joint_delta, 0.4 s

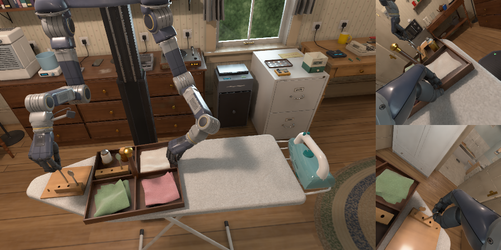R joints 0 19 2 94 0 -75 -1, 543 -201 1027, 0 0 -100, 100 -1 0, 0, tips 15 39 124, 23 51 125, 6 53 125, -10 43 56, -22 42 51. L joints 41 28 -32 57 58 -95 -107, 446 233 906, 0 -14 -99, 1 99 -14, 1, tips 15 -39 124, 20 -55 126, 4 -55 125, -14 -54 122, -28 -51 108. Torso joints 772. Base. Camera 1123 263 1649, -77 3 -64, 8 100 -5

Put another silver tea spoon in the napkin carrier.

R464456477590480454539500t502514495i498493497m499494497r500500500l500500500 L499501500498501501500499t502480492i499516493m500503498r500502499l500500500 B500500500
